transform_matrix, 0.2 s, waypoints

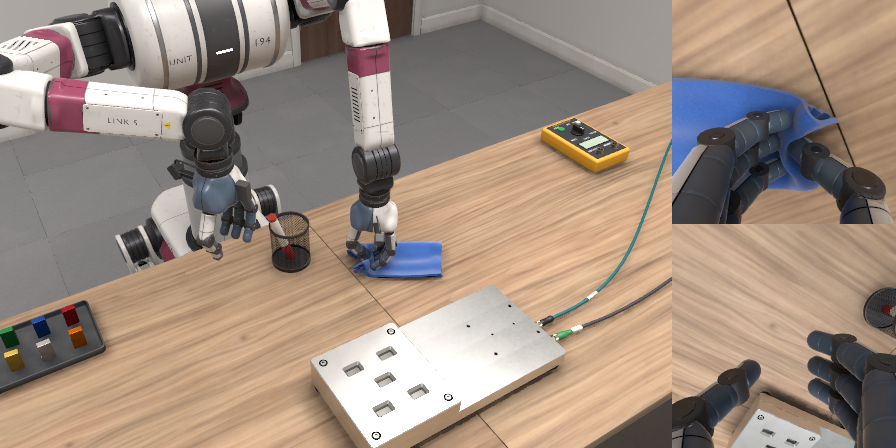R 509 -149 207, 0 1 -100, -57 82 0, 39, tips 0 -29 145, 23 28 147, 0 28 147, -23 27 147. L 498 157 23, 0 0 -100, -51 -86 0, 5, tips 0 12 145, 23 -3 146, 0 -10 147, -23 -1 146. Camera 1339 -414 920, -68 39 -62, 51 86 -1
right matrix: -0.819 -0.573 0.001 0.509 -0.573 0.819 0.005 -0.149 -0.004 0.003 -1.000 0.207; gripper: 0.039; thumb: 0.000 -0.029 0.145; index: 0.023 0.028 0.147; middle: 0.000 0.028 0.147; ring: -0.023 0.027 0.147
left matrix: 0.861 -0.509 -0.003 0.498 -0.509 -0.861 -0.003 0.157 -0.001 0.004 -1.000 0.023; gripper: 0.005; thumb: 0.000 0.012 0.145; index: 0.023 -0.003 0.146; middle: 0.000 -0.010 0.147; ring: -0.023 -0.001 0.146

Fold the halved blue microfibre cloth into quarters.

right matrix: -0.820 -0.573 0.001 0.509 -0.573 0.820 0.005 -0.149 -0.004 0.004 -1.000 0.206; thumb: 0.000 -0.028 0.145; ring: -0.023 0.028 0.147
left matrix: 0.867 -0.499 -0.004 0.498 -0.499 -0.867 -0.001 0.157 -0.003 0.003 -1.000 0.023; gripper: 0.000; thumb: 0.000 -0.004 0.137; index: 0.023 0.003 0.143; middle: 0.000 -0.001 0.144; ring: -0.023 0.005 0.143
